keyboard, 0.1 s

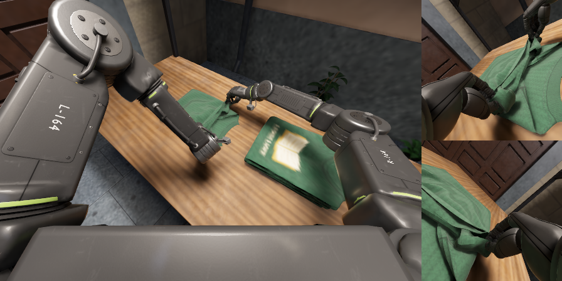R 98 480 550, -26 94 23, -73 -34 58, 0, tips 12 38 103, 17 49 106, 3 47 104, -11 42 103, -23 44 92. L -45 480 345, -2 96 29, 37 28 -89, 0, tips 14 -38 102, 17 -50 105, 3 -48 104, -11 -44 102, -24 -46 92. Base. Head 0 56. Camera 1362, 0 83 56, 100 0 0

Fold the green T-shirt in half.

R> d1 f5 s2 j1 L> d2 f5 s1
